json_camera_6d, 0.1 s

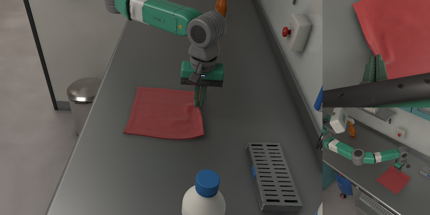R 108 -15 867, -1 78 63, -99 -8 8, 2. Base. Camera 577, 0 -77 -63
{"arm": {"position": [0.108, -0.015, 0.867], "rotation": [-0.113, 0.626, -0.772, -0.994, -0.076, 0.084], "gripper": 0.002}, "base": [0.000, 0.000, 0.000]}

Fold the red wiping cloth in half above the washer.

{"arm": {"position": [0.107, -0.017, 0.866], "rotation": [-0.113, 0.629, -0.769, -0.994, -0.078, 0.083], "gripper": 0.000}, "base": [0.000, 0.000, 0.000]}
